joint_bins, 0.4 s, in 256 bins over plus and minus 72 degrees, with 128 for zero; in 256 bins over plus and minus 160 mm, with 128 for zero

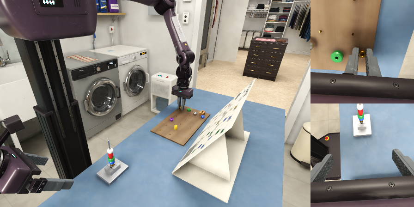R joints -13 51 -4 103 -76 1 4, 326 -222 162, 0 67 -74, 100 0 0, 110. L joints 62 72 -121 82 -31 -2 12, 311 484 25, 0 0 -100, -100 0 0, 13. Torso joints 915. Base. Camera 704 -319 510, -52 72 -47, 81 58 0

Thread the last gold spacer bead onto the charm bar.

128 128 128 128 128 128 128 255 138 142 133 145 113 122 125 23 128 128 128 128
